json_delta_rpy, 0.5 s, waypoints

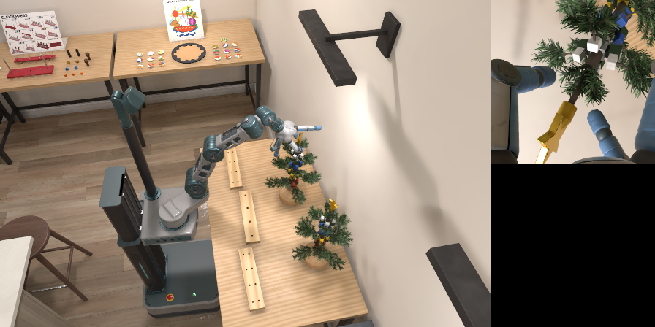R 696 113 446, 63 5 -78, -5 100 2, 59, tips 0 -39 157, 123 0 140, 0 39 157, -122 0 140. Base. Camera 340 -978 1665, 6 63 -77, 99 -11 -1

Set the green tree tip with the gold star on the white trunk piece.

{"arm": {"position": {"x": -26.9, "y": -3.0, "z": 31.8}, "rotation": {"roll": 0.1, "pitch": 0.5, "yaw": 0.5}, "thumb": {"thumb_x": 0.0, "thumb_y": 0.3, "thumb_z": -0.1}, "index": {"index_x": 0.7, "index_y": 0.0, "index_z": -1.6}, "middle": {"middle_x": 0.0, "middle_y": 0.3, "middle_z": -0.1}, "ring": {"ring_x": -1.4, "ring_y": 0.0, "ring_z": -1.6}}, "base": {"forward": 0.6, "left": 0.0, "turn_left": 0.0}}
